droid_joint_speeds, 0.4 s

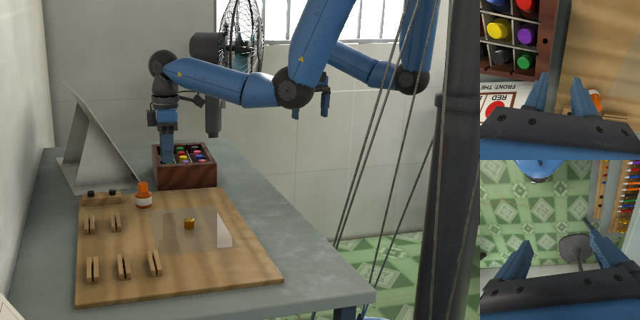R joints 0 -6 117 0 -111 33, 391 -216 130, 0 0 -100, 54 84 0, 94. L joints 15 14 89 0 -102 32, 506 329 104, 0 0 -100, -73 68 -1, 38. Torso joints 775. Base. Camera -396 1317 496, 54 -79 -29, -82 -57 1

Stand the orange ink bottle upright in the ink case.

[0.00, 0.00, 0.00, 0.00, 0.00, 0.00, 0.00, 0.47, 0.08, -0.11, 0.00, 0.03, -0.47, 0.60, 0.000, 0.000, 0.000, 0.000]
